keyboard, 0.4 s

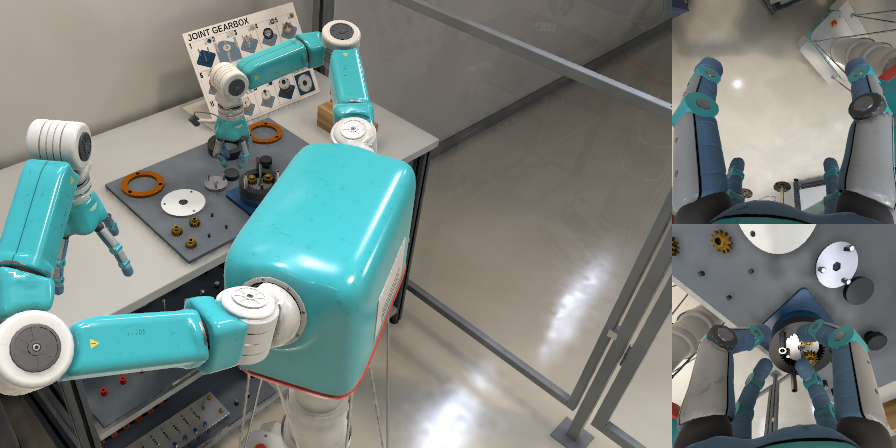R -195 941 1358, 1 100 0, 70 0 71, 37, tips 0 -25 123, 25 0 123, 0 25 123, -25 0 123. L -351 742 777, 0 100 0, 33 0 94, 126, tips 0 73 123, 73 0 123, 0 -73 123, -73 0 123. Base. Camera 1947, 4 64 77, 100 -6 0

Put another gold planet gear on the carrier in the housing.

R> a66 f4 s65 q16
